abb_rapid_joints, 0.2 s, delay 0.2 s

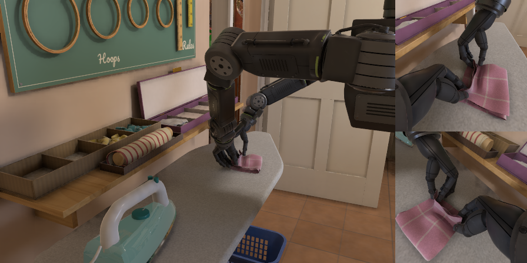R joints 66 53 -96 91 93 -38 7, 490 -186 906, -34 20 -92, 83 52 -20, 9, tips 12 29 104, 17 50 105, 3 51 105, -10 51 102, -23 51 92. L joints 95 -4 -146 78 154 -3 6, 479 -102 906, -39 -28 -88, -82 54 19, 1, tips 12 -31 105, 17 -45 106, 4 -46 105, -11 -45 102, -23 -47 92. Torso joints 837. Base. Camera 37 911 1366, 48 -82 -30, -87 -50 0
T_ROB_R: MoveAbsJ [66.0,52.7,-95.7,90.6,92.9,-37.5,6.8], vmax, fine, tool0;
T_ROB_R: g_MoveTo 9.0;
T_ROB_R: Set_thumb [12.5,28.9,104.4];
T_ROB_R: Set_index [17.4,50.2,105.3];
T_ROB_R: Set_middle [3.2,51.0,105.2];
T_ROB_R: Set_ring [-10.5,50.5,102.3];
T_ROB_R: Set_little [-22.9,51.3,91.8];
T_ROB_L: MoveAbsJ [94.6,-3.9,-145.6,78.3,154.1,-3.1,5.9], vmax, fine, tool0;
T_ROB_L: g_MoveTo 1.4;
T_ROB_L: Set_thumb [12.4,-31.3,104.9];
T_ROB_L: Set_index [17.3,-44.6,106.2];
T_ROB_L: Set_middle [3.6,-46.0,105.0];
T_ROB_L: Set_ring [-10.7,-45.4,102.3];
T_ROB_L: Set_little [-23.5,-46.8,91.8];
Set_torso [836.7];
Set_base [0.0,0.0,0.0];

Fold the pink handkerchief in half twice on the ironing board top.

T_ROB_R: MoveAbsJ [66.8,50.2,-95.8,86.7,95.4,-38.0,4.5], vmax, fine, tool0;
T_ROB_R: g_MoveTo 20.1;
T_ROB_R: Set_thumb [12.5,22.9,104.4];
T_ROB_R: Set_index [17.4,56.3,105.6];
T_ROB_R: Set_middle [3.2,56.3,105.5];
T_ROB_R: Set_ring [-10.5,56.7,102.3];
T_ROB_R: Set_little [-22.9,57.3,91.8];
T_ROB_L: MoveAbsJ [92.5,-1.5,-142.4,75.1,143.2,-6.8,12.9], vmax, fine, tool0;
T_ROB_L: g_MoveTo 14.7;
T_ROB_L: Set_thumb [12.7,-23.8,104.2];
T_ROB_L: Set_index [17.6,-55.4,104.8];
T_ROB_L: Set_middle [3.5,-54.8,105.0];
T_ROB_L: Set_ring [-10.6,-55.2,102.3];
T_ROB_L: Set_little [-23.3,-56.1,91.8];
